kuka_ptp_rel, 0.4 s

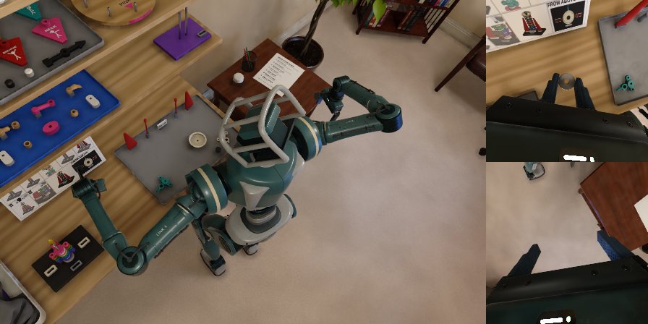R joints 44 137 -68 126 111 -62 90, 169 -518 226, 0 0 -100, 98 -17 0, 110. L joints 111 111 -109 108 -90 69 -18, 345 534 187, 40 -10 -91, -26 -97 0, 30. Torso joints 373. Base. Camera -331 508 1553, 31 -36 -88, -54 -83 15

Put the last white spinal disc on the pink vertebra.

L: PTP_REL {A1 -0.82, A2 9.04, A3 12.48, A4 -3.03, A5 -2.60, A6 9.65, A7 6.49}
L: GRIP(0.0)
